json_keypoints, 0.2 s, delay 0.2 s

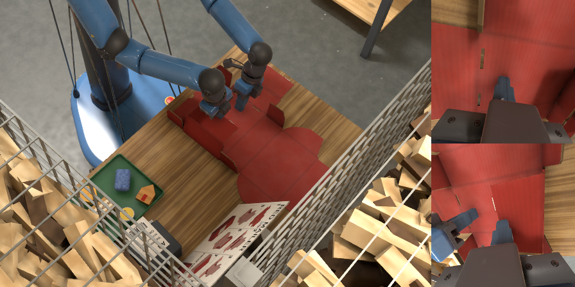R 507 -51 874, 0 20 -98, 0 -98 -20, 0. L 507 54 795, 0 -31 -95, 0 -95 31, 0. Base. Camera 1129 -846 2503, -30 38 -87, 74 67 4
{"right": {"points": [506.8, -75.2, 991.3, 506.7, -41.4, 875.8, 506.7, -61.0, 871.7]}, "left": {"points": [506.8, 92.1, 909.4, 507.0, 45.0, 798.6, 507.1, 64.0, 792.3]}, "base": [0.0, 0.0, 0.000]}

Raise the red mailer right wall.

{"right": {"points": [508.4, -55.2, 1007.6, 508.2, -20.9, 892.2, 508.2, -40.5, 888.1]}, "left": {"points": [506.5, 91.2, 902.3, 506.2, 43.9, 791.5, 506.2, 63.2, 785.1]}}
